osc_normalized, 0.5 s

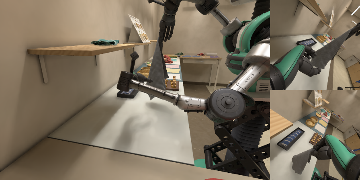R 468 5 401, 19 -4 -98, 19 -98 7, 0, tips 16 40 125, 20 51 126, 4 47 125, -12 47 122, -28 49 109. L 494 169 210, -53 -79 -31, -83 56 0, 47, tips 15 -16 125, 21 -78 125, 4 -78 125, -13 -78 121, -27 -80 109. Base. Camera 288 868 406, 34 -88 -33, -93 -36 0

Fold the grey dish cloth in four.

[-0.006, -0.012, 0.004, -0.001, 0.003, 0.156, 0.99, 0.000, 0.000, 0.000, 0.000, 0.000, 0.000, 0.000, 0.000, 0.000, 0.000, 0.000, 0.000, 0.000, 0.000, 0.000, 0.000, 0.000, 0.000, 0.000, 0.000, 0.000, 0.02, 0.000, 0.000, 0.000, 0.000, 0.000, 0.000, 0.000, 0.000, 0.000, 0.000, 0.000, 0.000, 0.000, 0.000, 0.000, 0.000, 0.000, 0.000]
